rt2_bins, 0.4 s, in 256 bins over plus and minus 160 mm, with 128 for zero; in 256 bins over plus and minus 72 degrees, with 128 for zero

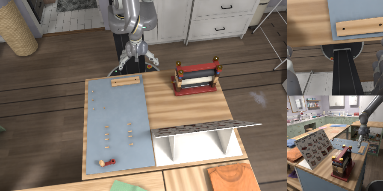R 407 34 142, -4 2 -100, -17 -99 -1, 152, tips 0 -101 171, 30 100 173, 0 100 173, -30 100 173. Base. Camera 1213 -7 1055, -54 4 -84, 13 99 -4

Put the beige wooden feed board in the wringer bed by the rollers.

0 121 68 87 128 129 128 0 128 128 128 128 128 128 128 128 128 128 128 128 128 128 128
